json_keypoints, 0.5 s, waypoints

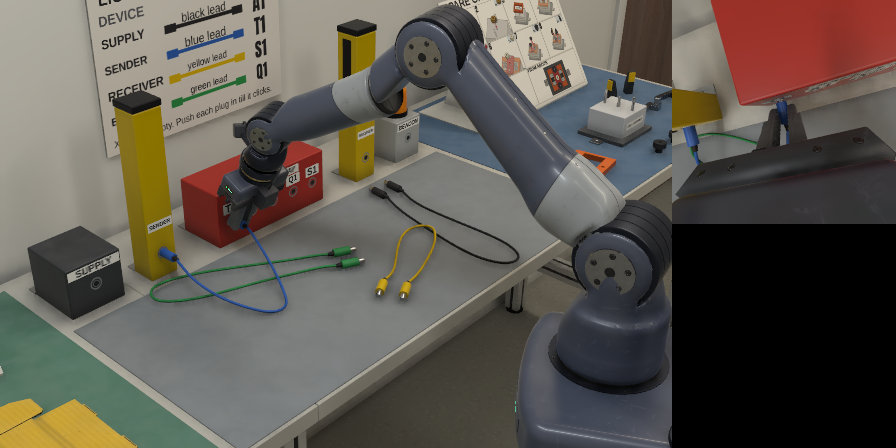R 685 -224 854, 38 -21 -90, -49 -87 0, 13. Base. Camera 147 1141 1660, 23 -84 -49, -97 -25 -1
{"arm": {"points": [639.2, -198.2, 962.4, 693.0, -209.2, 854.4, 676.8, -238.4, 854.4]}, "base": [0.0, 0.0, 0.000]}

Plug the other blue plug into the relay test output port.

{"arm": {"points": [642.2, -199.0, 961.6, 694.1, -216.5, 854.3, 684.3, -234.0, 854.3]}, "base": [0.2, -0.1, 0.000]}
